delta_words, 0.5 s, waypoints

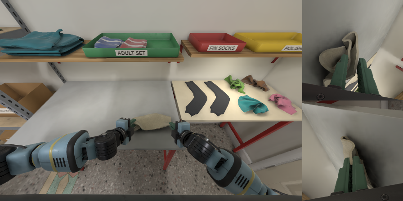R 113 494 292, -31 53 79, 0 83 -56, 3. L -97 484 300, 31 54 79, 1 -83 56, 18. Base. Head 0 46. Camera 1298, 0 72 70, 100 0 0

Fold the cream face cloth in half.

R right 0 tipnear 1 close 3 L left 2 up 2 near 14 tipnear 1 B500500500 E500500
